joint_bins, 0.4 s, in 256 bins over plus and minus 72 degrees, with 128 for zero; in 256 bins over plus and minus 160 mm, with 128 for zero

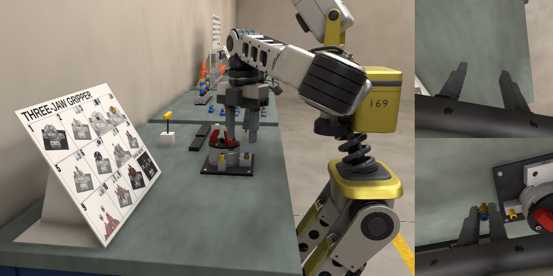R joints 100 46 -89 143 -88 90 -82, 283 -135 962, 14 -1 -99, 1 100 0, 14. L joints 123 75 -99 136 -68 100 -59, 280 264 1029, 0 0 -100, -86 51 0, 50. Torso joints 379. Base. Camera 242 1135 1257, 13 -96 -26, -99 -13 0

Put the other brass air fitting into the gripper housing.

126 96 124 119 123 126 151 0 128 128 128 128 128 128 128 117 129 128 128 128
